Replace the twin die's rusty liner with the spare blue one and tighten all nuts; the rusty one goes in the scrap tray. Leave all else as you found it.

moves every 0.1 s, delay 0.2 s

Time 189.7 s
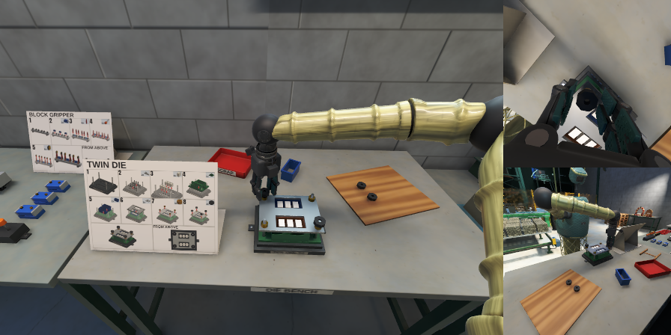C537 R512628389500600500597500524045e620544344

R500500500500551500500
R500499500500551500500e496490499
R499499500500551500500e497491499
R500500500500552500500e496491499
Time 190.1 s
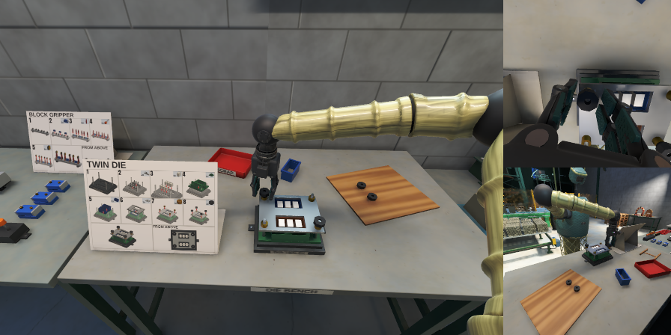C537 R512628389500600500587500450045e619541343

R500500500500553500500e496488498
R500499499500553500500e494489499
R500500499500553499500e495489499
R500500500500553500500
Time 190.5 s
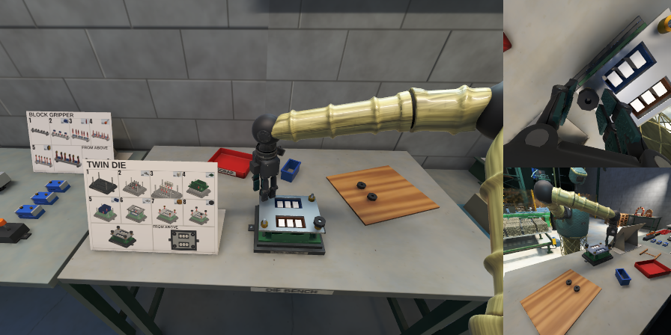C537 R512628389500600500517500401045e617536343

R500500500500553500500e495488498
R499499500500553500500
R499499500500553500500e493487498
R500499500500553500500e494488498
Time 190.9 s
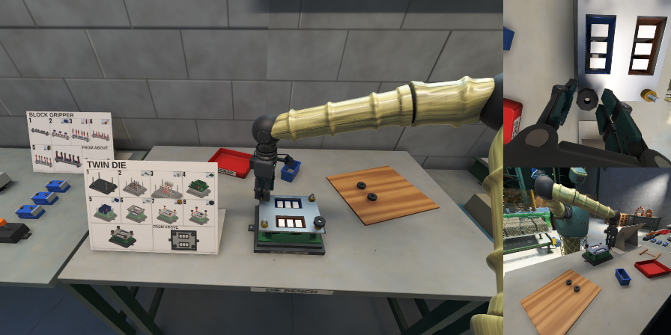C537 R512628389500600500450500414045e614530342

R500500500500553500500
R500500500500553500500e492485497
R499499499500553500500e492486497
R500500500500553500500e491485497
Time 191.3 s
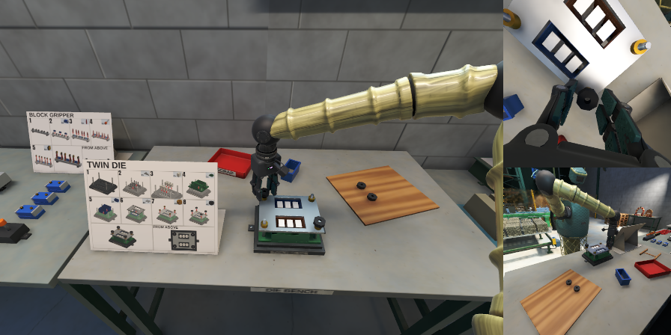C537 R512628389500600500401500485045e611524341

R500499500500553500500e489483496
R500499500500544500500
R500499500500530500475e493490498
R500500500500517500500
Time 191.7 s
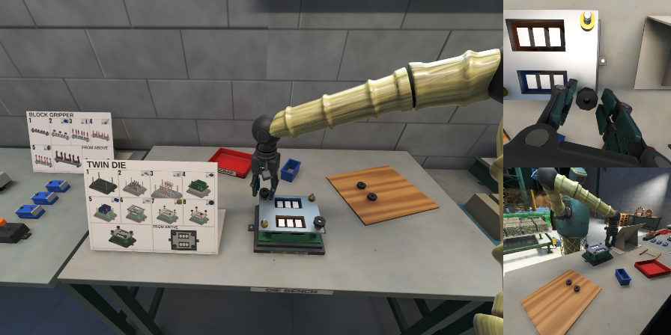C537 R512627389500600500415500552045e607517339

hold
R499501500500501500500
hold
R499500500500485500500
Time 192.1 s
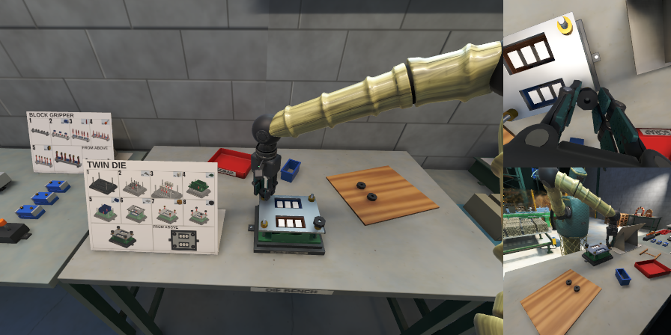C537 R512628389500600500420500561031e606516339

R499500500500463500500e508514503
R499500500500450500500e512520505
R499500500500447500500
R499500500500447500500e509517504
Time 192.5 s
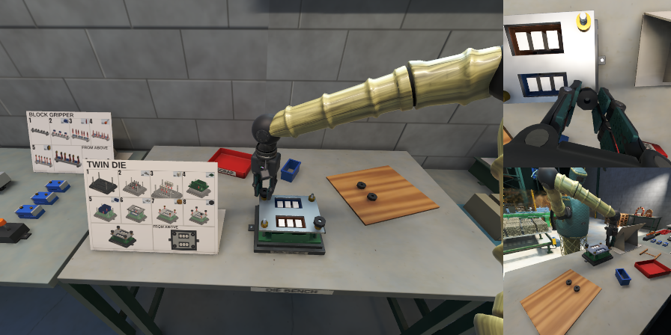C537 R512628389500600500401500511031e609521340

R499500500500447500500
R499500500500447500500e509517503
R499500500500447500500
R499500500500447500500e507516503
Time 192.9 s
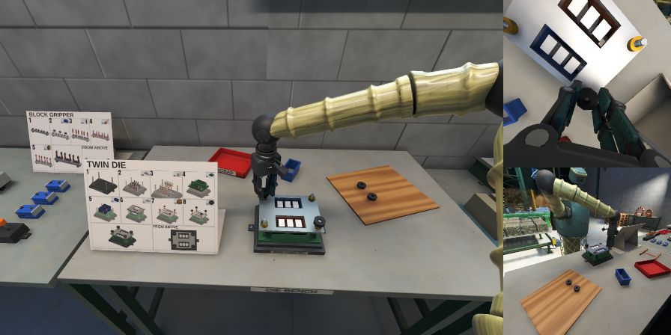C537 R512627389500600500422500437031e613527341

R499500500500448500500
R499500500499448500500e506515503
R499500500500447500500
R499500500500447500500e505514503
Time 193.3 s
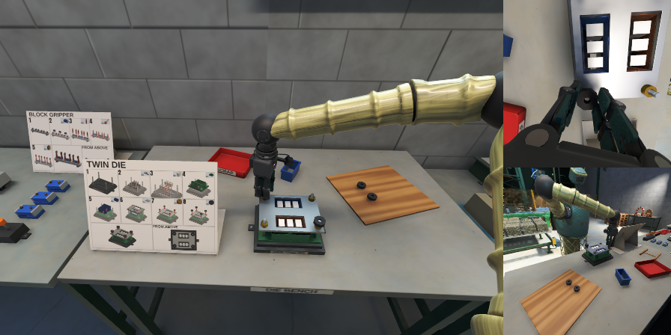C537 R512627389500600500479500402031e616533342

R499500500499448500500
R499500501499448500500e505513502
R499500501499448500500
R499500501499448500500e504512502
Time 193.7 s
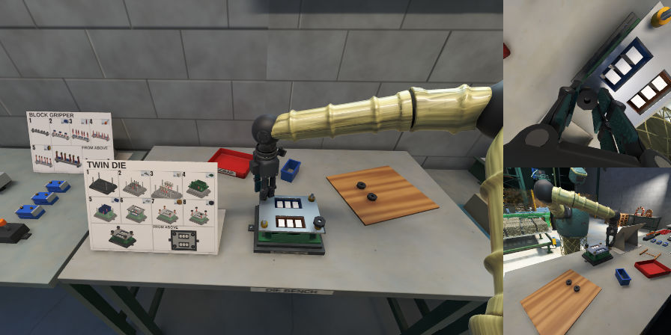C537 R512627389500600501563500422031e618538343

R499500501500448500500
R499500501500447500500e503511502
R499500501500447500500
R499500501500448500500e502511502
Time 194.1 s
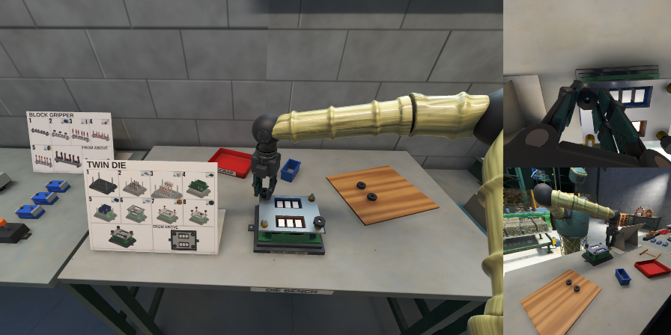C537 R512628389500600500598500479031e619543344

R498500501500448500500
R498500501500448500500e501510502
R498500501500448500500e501511502
R498500501500459500500
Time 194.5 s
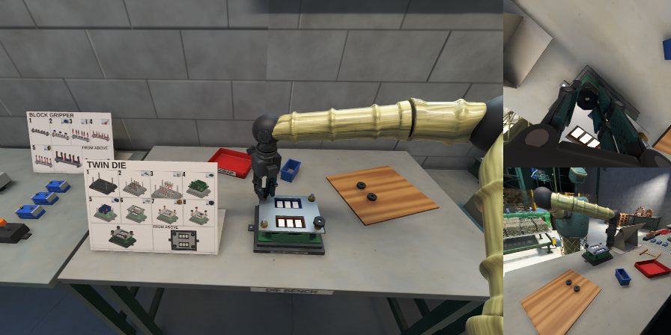C537 R512628389500600500584500554031e620546344

R498500501500480500500
R498500501500495500500
hold
hold
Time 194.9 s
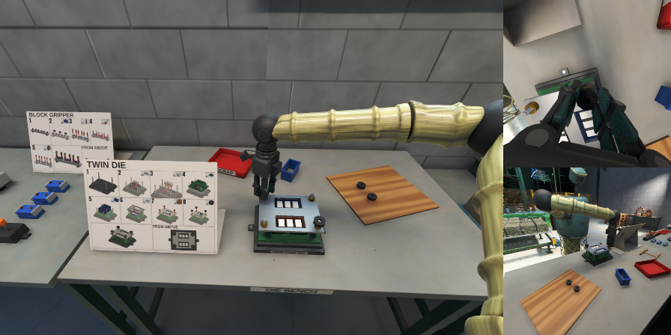C537 R512627389500600500559500581031e621548344

R498500501500500500514
hold
hold
hold
R501500499500512500500e500500500
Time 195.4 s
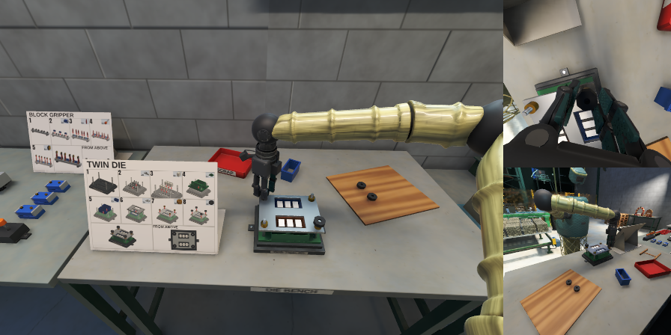C537 R512627389500600500558500581045e621548344

R501500499500532500500e500497499
R500500500500546500500e499494499
R499500500500550500500
R499499500500551500500e498491499
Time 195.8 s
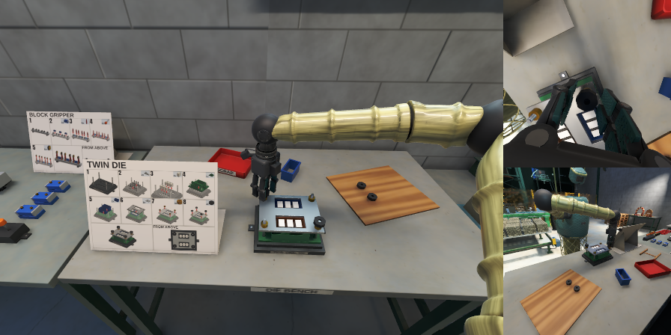C537 R512628389500600500586500552045e620546344

R500499499500551500500e498493499
R500500499500551500500e497492499
R500500500500551499500e497491499
R499499500500550499500
